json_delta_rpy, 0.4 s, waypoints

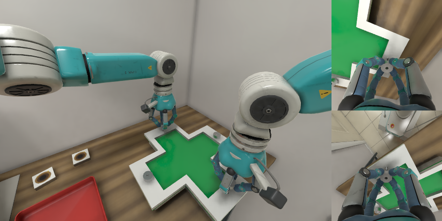R 387 -36 91, 0 0 -100, 40 92 0, 19, tips 0 -17 122, 15 0 121, 0 15 122, -17 0 123. L 538 191 90, 0 0 -100, -53 85 0, 19, tips 0 16 122, 16 0 122, 0 -16 123, -17 0 122. Base. Head 22 31. Camera 160 33 398, 79 31 -52, 37 -93 0

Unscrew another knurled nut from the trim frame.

{"right": {"position": {"x": 23.3, "y": 38.5, "z": -9.6}, "rotation": {"roll": 0.1, "pitch": -0.1, "yaw": -6.5}, "grip": 0.03, "thumb": {"thumb_x": 0.0, "thumb_y": 8.0, "thumb_z": -3.9}, "index": {"index_x": -8.0, "index_y": -1.0, "index_z": -4.0}, "middle": {"middle_x": 1.0, "middle_y": -11.0, "middle_z": -6.0}, "ring": {"ring_x": 13.0, "ring_y": -1.0, "ring_z": -6.0}}, "left": {"position": {"x": -23.5, "y": -39.9, "z": -10.1}, "rotation": {"roll": 0.0, "pitch": 0.1, "yaw": -3.5}, "grip": 0.03, "thumb": {"thumb_x": 0.0, "thumb_y": -9.5, "thumb_z": -5.2}, "index": {"index_x": -16.0, "index_y": 1.5, "index_z": -8.0}, "middle": {"middle_x": 0.0, "middle_y": 17.1, "middle_z": -9.7}, "ring": {"ring_x": 15.2, "ring_y": 1.0, "ring_z": -7.3}}}
